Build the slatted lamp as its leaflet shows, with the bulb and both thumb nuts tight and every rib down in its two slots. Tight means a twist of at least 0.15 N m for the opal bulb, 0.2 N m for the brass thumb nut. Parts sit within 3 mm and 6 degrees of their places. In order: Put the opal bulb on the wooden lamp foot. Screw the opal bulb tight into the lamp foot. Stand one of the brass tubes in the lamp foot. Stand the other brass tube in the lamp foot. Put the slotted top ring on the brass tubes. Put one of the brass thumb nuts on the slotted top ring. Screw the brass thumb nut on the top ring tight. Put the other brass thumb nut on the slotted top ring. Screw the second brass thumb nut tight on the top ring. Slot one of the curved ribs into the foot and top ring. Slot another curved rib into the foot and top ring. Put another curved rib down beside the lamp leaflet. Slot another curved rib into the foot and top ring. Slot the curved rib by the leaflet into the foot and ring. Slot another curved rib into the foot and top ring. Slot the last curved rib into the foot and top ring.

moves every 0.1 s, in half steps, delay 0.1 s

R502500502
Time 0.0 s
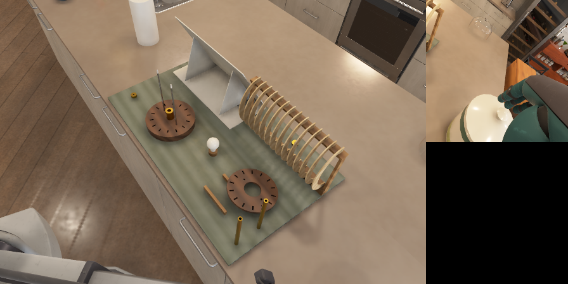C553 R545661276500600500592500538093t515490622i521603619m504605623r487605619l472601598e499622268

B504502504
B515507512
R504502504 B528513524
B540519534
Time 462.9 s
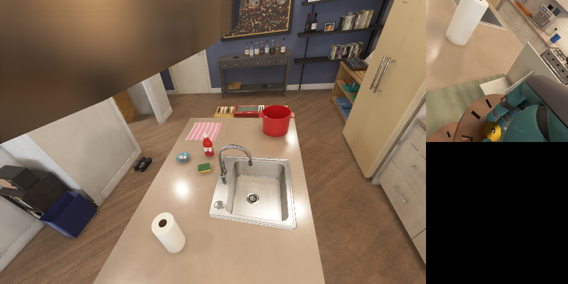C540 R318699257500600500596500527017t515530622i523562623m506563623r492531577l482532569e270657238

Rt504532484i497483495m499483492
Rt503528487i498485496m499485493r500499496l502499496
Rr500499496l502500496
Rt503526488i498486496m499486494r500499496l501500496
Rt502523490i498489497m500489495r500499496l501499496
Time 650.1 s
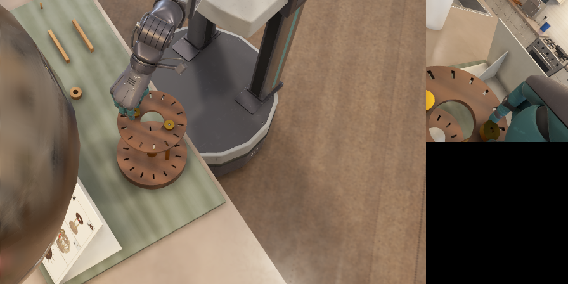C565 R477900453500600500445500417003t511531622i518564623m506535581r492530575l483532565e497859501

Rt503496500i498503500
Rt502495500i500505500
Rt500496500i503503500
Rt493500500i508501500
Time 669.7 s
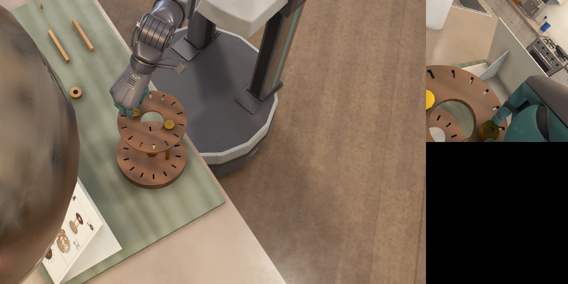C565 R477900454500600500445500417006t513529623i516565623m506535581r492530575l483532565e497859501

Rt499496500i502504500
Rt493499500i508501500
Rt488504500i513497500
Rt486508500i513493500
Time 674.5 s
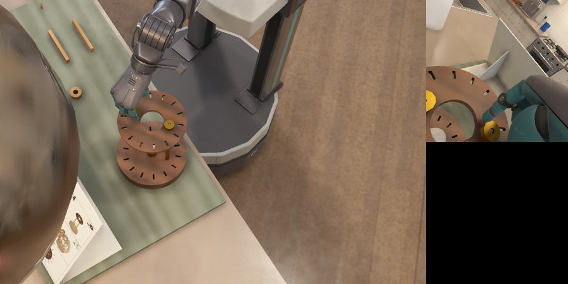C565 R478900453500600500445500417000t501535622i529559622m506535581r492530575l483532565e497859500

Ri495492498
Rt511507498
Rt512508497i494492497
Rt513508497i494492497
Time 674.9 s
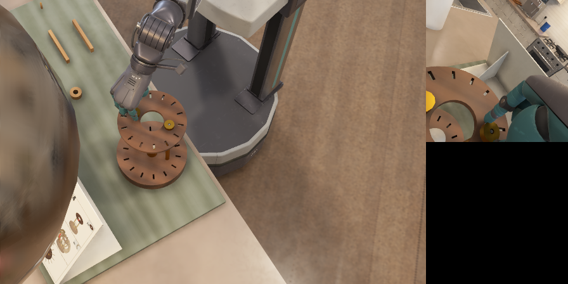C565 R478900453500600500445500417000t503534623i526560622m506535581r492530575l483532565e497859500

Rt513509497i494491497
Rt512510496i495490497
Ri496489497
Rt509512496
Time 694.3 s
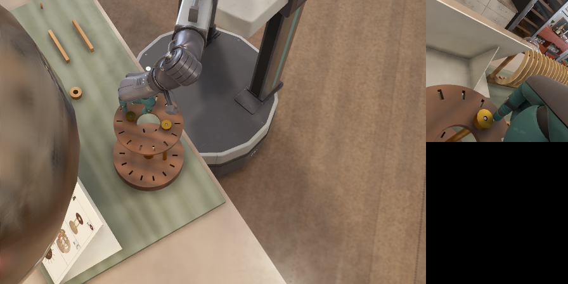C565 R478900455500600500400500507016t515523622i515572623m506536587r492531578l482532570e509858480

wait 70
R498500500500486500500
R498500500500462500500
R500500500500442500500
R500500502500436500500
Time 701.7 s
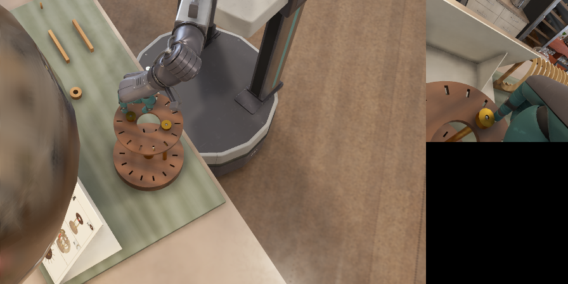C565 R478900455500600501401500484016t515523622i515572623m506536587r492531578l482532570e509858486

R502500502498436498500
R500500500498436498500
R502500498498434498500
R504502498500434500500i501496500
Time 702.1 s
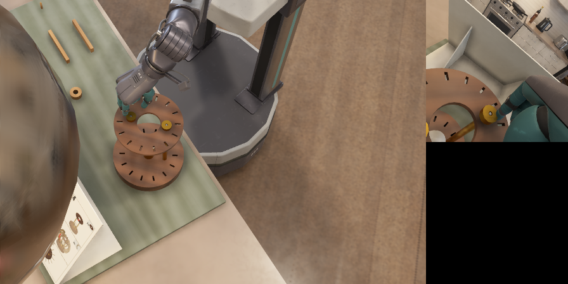C565 R478900455500600500419500441019t515523622i514577623m506536587r492531578l482532570e504859497

R506502498500436500500i502494499
R498502498500524498500i502492499
Ri502491499
Ri502491499
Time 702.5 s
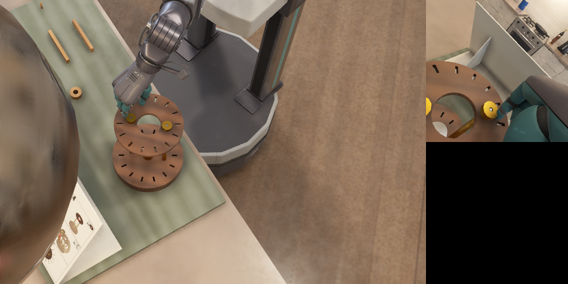C565 R477900455500600500420500440018t515523622i514575623m506536587r492531578l482532570e503859497

hold
Ri502491500
R502500498500500500500t500494500i502498500
R502500498500504500500t500491500i503502501
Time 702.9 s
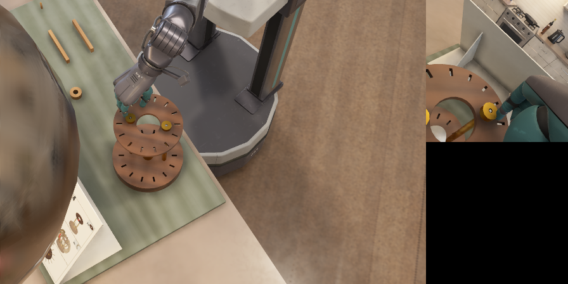C565 R477900455500600500420500440019t515522622i514575623m506536587r492531578l482532570e503859497

R502500498500508500500t500491500i503504501
R502500498500508500500i503503500
R502500496500508500500i503502500
R500500496500508500500
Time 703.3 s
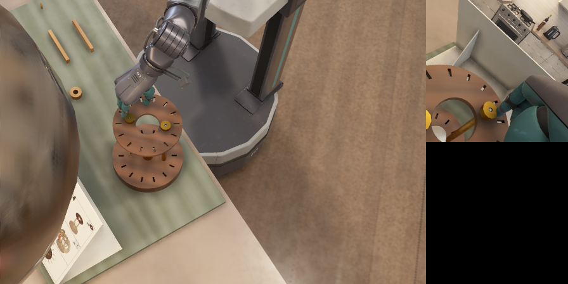C565 R478900456500600500416500445030t515513622i516581623m506536587r492531578l482532570e504859496

R500500496500508500500
R500500498500508500500i501500500
R500500498500508500500
R498500498500508500500
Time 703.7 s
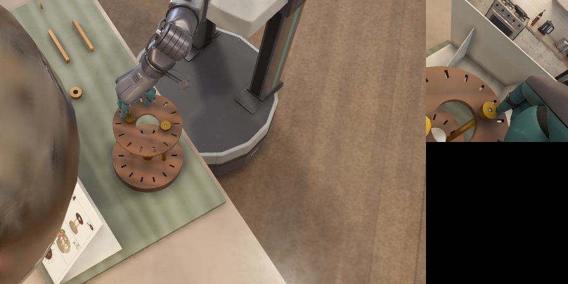C565 R478900455499600500413500450031t515513622i516582623m506536587r492531578l482532570e505858495

Ri500500499
hold
hold
hold
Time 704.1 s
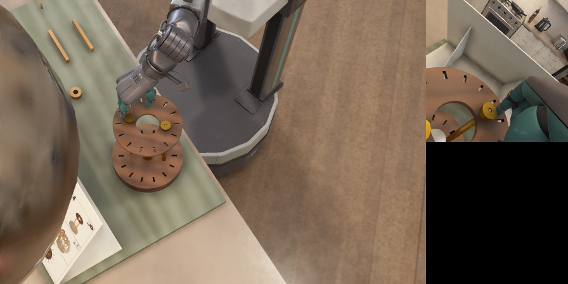C565 R478900455499600500412500452031t515513622i516582622m506536587r492531578l482532570e506858494

hold
Ri499500501
hold
hold
hold
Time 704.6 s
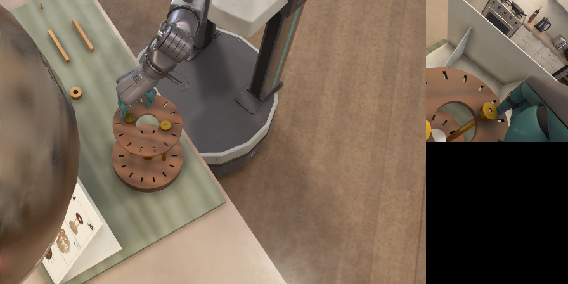C565 R478900455499600500412500452032t515513622i515583623m506536587r492531578l482532570e506858494

hold
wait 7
R498500500500490500500
R498500500500474500500
R498500500500460500500
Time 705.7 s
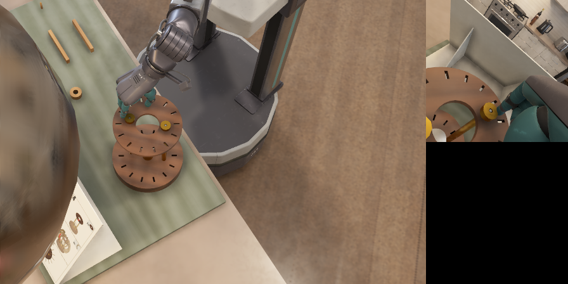C565 R478900455499600500416499445032t515513622i515583623m506536587r492531578l482532570e505859496

R500500498500456498500
R502500496500456498500
R506502496500454498500i502498500
R498502500500516500500i503496501
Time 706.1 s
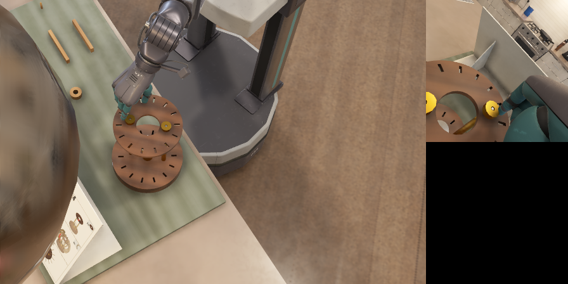C565 R478899455499600500437500422034t515513622i513588622m506536587r492531578l482532570e499858501

Ri504493501
Ri504491501
hold
Ri502492501
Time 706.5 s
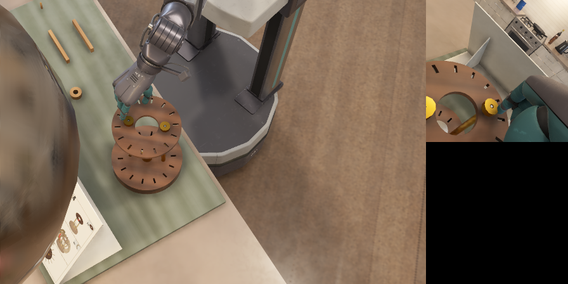C565 R477899455499600500426500433033t515513622i515585623m506536587r492531578l482532570e502859499

R502500498500508500500i502492501
R502500500500522500500i502491500
R502502500500534500500
R500502500500540500500i501492500
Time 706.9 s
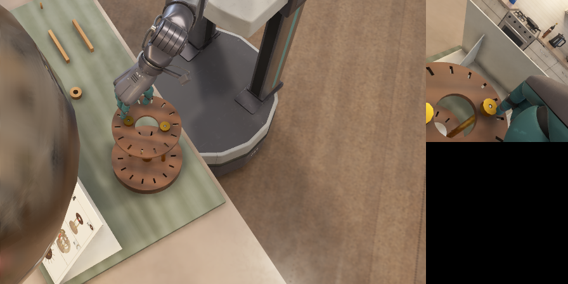C565 R478900455499600500415499447029t515513622i516579623m506536587r492531578l482532570e504859497

R500500500502540500500
R498500500502540500500i500499500
R498500498500532500500i499505500
R498500498500516500500i498506500
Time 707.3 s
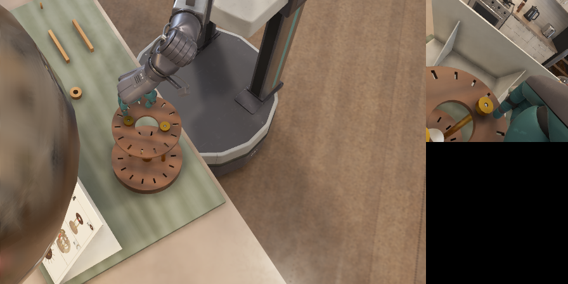C565 R478900455499600501405499468028t515513622i517577623m506536587r492531578l482532570e508858490

hold
hold
Ri500501500
R496500500t500505500i500497500
Rt500506500i500496500
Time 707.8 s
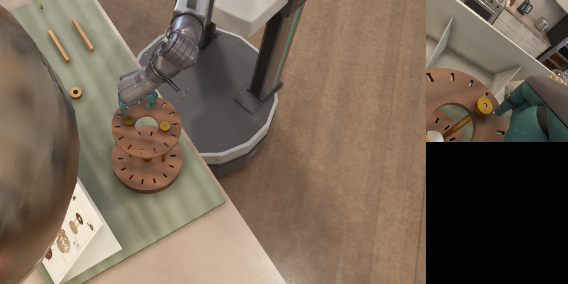C565 R478900455499600501405499470030t515514622i515582623m506536587r492531578l482532570e508858490

Rt500505500
Rt500502500i500497500
Ri500496500
Ri500496500
Rt500501500i500495500
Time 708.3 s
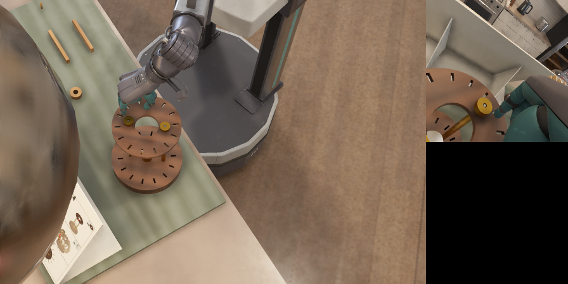C565 R478900455499600501405499469022t515518622i515575623m506536587r492531578l482532570e508858490

Rt500503500i500494500
Rt500505500i500494500
Rt500505500i500493500
Rt500505499i500493499
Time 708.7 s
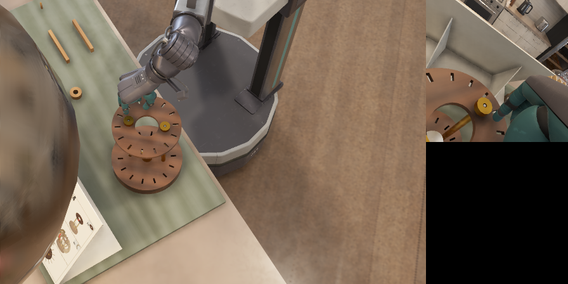C565 R478900455499600501405499469016t515522622i515569623m506536587r492531578l482532570e508858490

Rt500505499i500494499
Rt500505500
Ri500500501
Rt500504500
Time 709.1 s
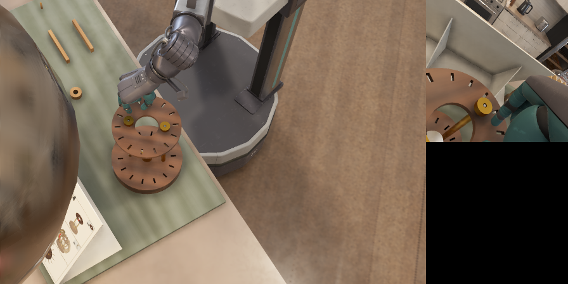C565 R478900455499600501405499469007t515527622i516563622m506536587r492531578l482532570e508858490

Rt500505500
Rt500505500i500498500
Rt500505500i501496499
Rt500505500i501495499
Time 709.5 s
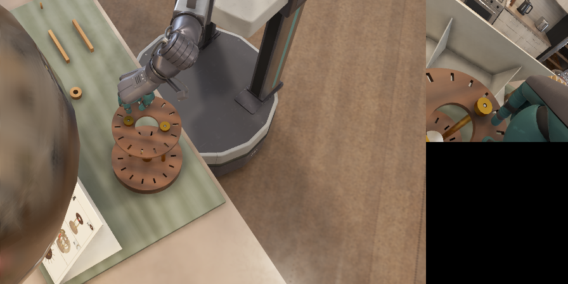C565 R478900455499600501405499469002t515533622i516563622m506536587r492531578l482532570e508858490

Rt500504500
Rt500504500i499504501
Rt500504500
Rt499504500i499503501
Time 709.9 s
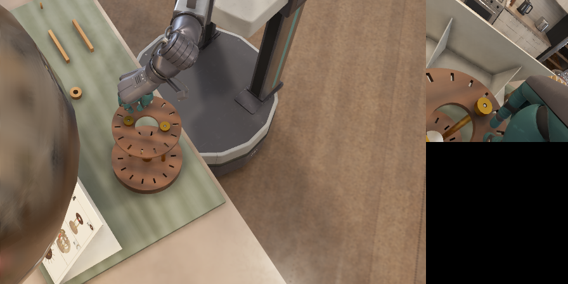C565 R478900455499600501405499469000t515538622i516562622m506536587r492531578l482532570e508858490

Rt499505500i500498500
Ri501496499
Rt500505499i501495499
Rt500504499
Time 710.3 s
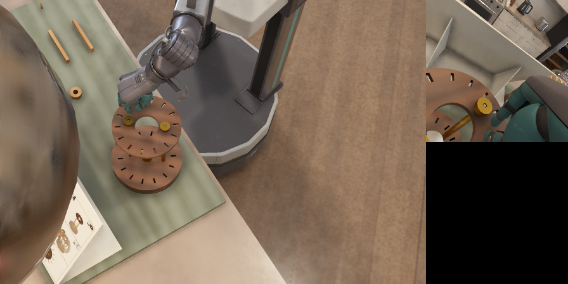C565 R478900455499600501405499469000t515540623i516559622m506537587r492531578l482532570e508858490

Ri499504501
hold
Ri499503500
Ri500497499
Ri500499500
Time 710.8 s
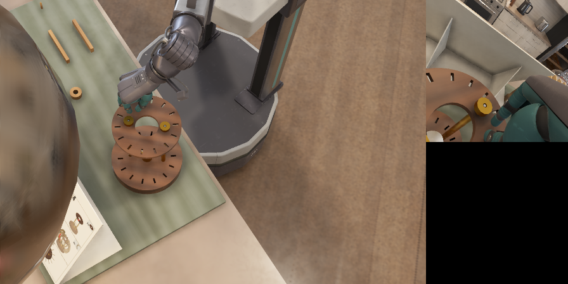C565 R478899455499600501405499469000t516541623i516562622m506537587r492531578l482532570e508858490

Rt499502499i499503501
Rt499501499
Ri500499500
Ri501496499
Rt500501499i501495499
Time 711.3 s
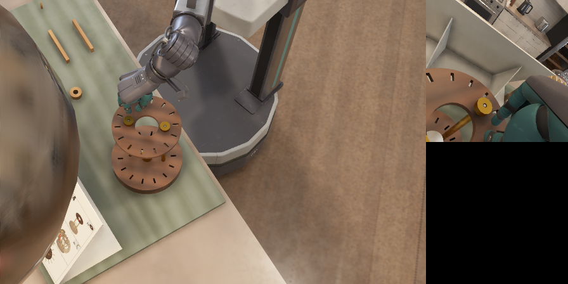C565 R478900455499600501405499469000t515540622i516562622m506537587r492531578l482532570e508858490

hold
Rt499500500i499504501
Rt499499500
Ri499503501
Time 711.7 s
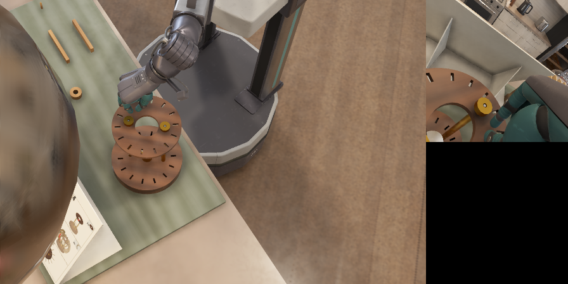C565 R478900455499600501405499469000t515539622i516563622m506537587r492531578l482532570e508858490

Ri500498500
Ri501496499
Ri501495499
hold
Ri499504501
hold
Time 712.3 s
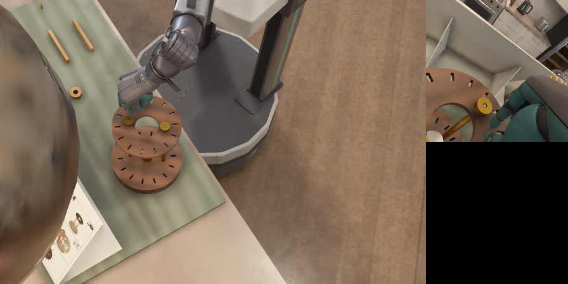C565 R478900455499600501405499469000t515539622i517558621m506536587r492531578l482532570e508858490

Ri499503501
Ri500497500
Ri501496499
Ri501495499
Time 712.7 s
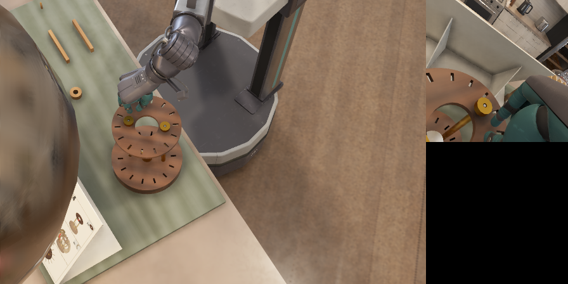C565 R478900455499600501405499469000t515539622i516560622m506536587r492531578l482532570e508858490

hold
Ri499504501
Ri499503501
Ri500499500
hold
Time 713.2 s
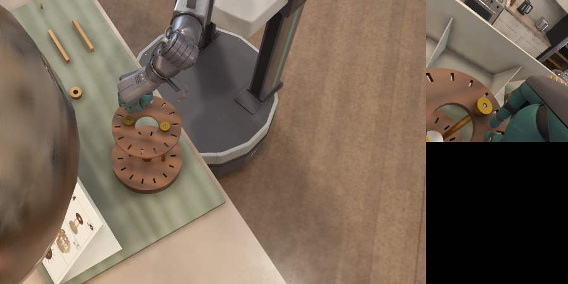C565 R478900455499600501405499469000t515539622i516561622m506536587r492531578l482532570e508858490

Ri501496499
Ri501496499
hold
Ri500499500
hold
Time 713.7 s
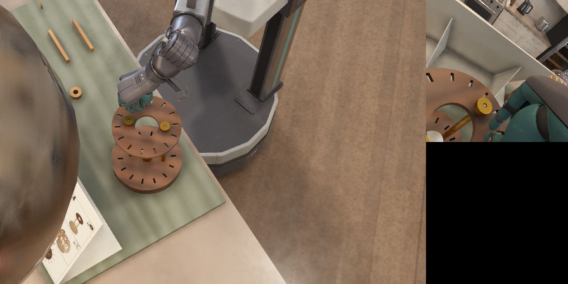C565 R478900455499600501405499469000t515539622i517555621m506536587r492531578l482532570e508858490

Ri500499500
Rt500502499i500499500
Rt501507497i501495498m500499498r500500498l500500499
Rt501512496i501490497m500498496r500499496l501499497
Rt501514495i502488496l502499496
Rm501498496r500499496l502499496
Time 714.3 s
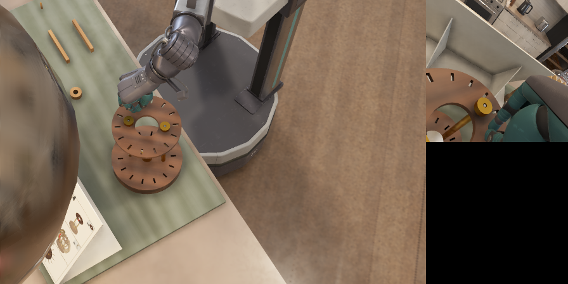C565 R478900455499600501405499469000t515541621i517552620m506536585r492531575l483531568e508858490

Rt501514495i502489496m501498496r500499496l502499496
Rt502516494i502489495m501498496r500499496l501499496
Rm500498496r500499496l501499496
Rt501516494m500498496r500499496l501500497
